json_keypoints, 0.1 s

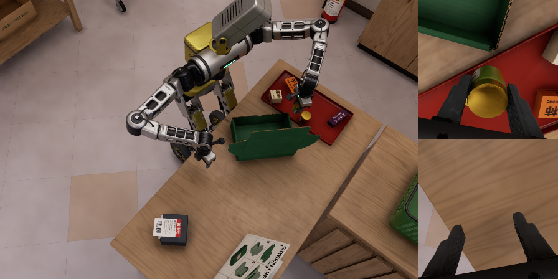R 336 -335 872, 0 0 -100, 100 0 0, 60. L 428 187 933, 0 1 -100, -86 50 0, 43. Base. Camera 817 -807 2448, -31 32 -90, 65 76 5
{"right": {"points": [336.4, -334.7, 991.6, 295.6, -334.6, 871.8, 376.1, -334.8, 871.4]}, "left": {"points": [428.2, 186.7, 1053.3, 400.9, 203.2, 933.5, 454.9, 171.5, 933.2]}, "base": [0.0, 0.0, 0.000]}

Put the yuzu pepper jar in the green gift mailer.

{"right": {"points": [336.5, -335.0, 991.3, 295.8, -334.8, 871.5, 376.3, -335.0, 871.2]}, "left": {"points": [427.3, 128.9, 1053.3, 403.6, 143.6, 933.4, 451.2, 114.8, 933.3]}, "base": [-0.1, -0.1, 0.000]}
